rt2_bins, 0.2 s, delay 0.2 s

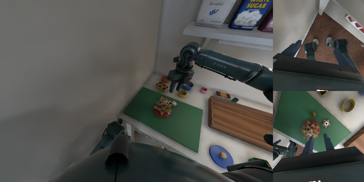R 454 -274 953, 1 1 -100, 19 -98 -1, 34. L 284 48 714, 0 -1 -100, -34 -94 1, 110. Base. Camera 110 -12 1314, 71 -10 -70, -14 -99 0

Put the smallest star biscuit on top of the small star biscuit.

0 132 118 96 128 129 128 177 128 128 128 128 128 128 0 128 128 128
